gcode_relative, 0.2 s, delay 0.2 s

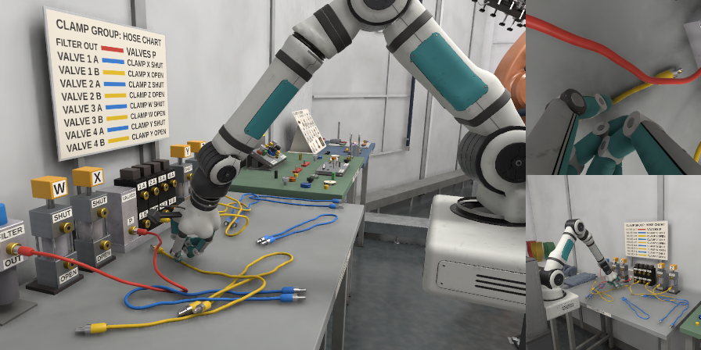R 667 118 26, 45 -12 -88, 3 -99 15, 24, tips 0 -16 147, -20 7 93, 16 21 146, -11 14 147, 12 4 124. Base. Camera 159 806 393, 40 -89 -22, -91 -41 1

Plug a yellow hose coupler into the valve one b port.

G91 G1 X4.7 Y-3.7 Z-2.1 A0.0 B0.0 C0.0 S23.8
